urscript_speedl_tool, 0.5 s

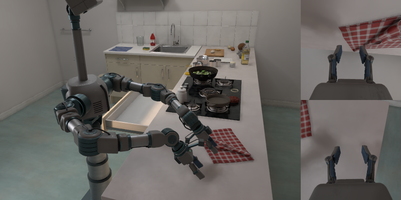R 190 747 863, 62 79 -5, -9 0 -100, 60. L 314 806 1107, 61 79 -10, 16 0 99, 50. Base. Camera 1792, -2 42 91, 100 4 0

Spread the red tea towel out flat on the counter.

speedl(in_tool([0.000, 0.000, 0.000, 0.00, 0.00, 0.00]), a=5) # right
rq_move(95) # right
speedl(in_tool([0.041, 0.004, 0.090, 0.00, 0.00, 0.00]), a=5) # left
rq_move(149) # left
set_base([0.000, 0.000, 0.000])
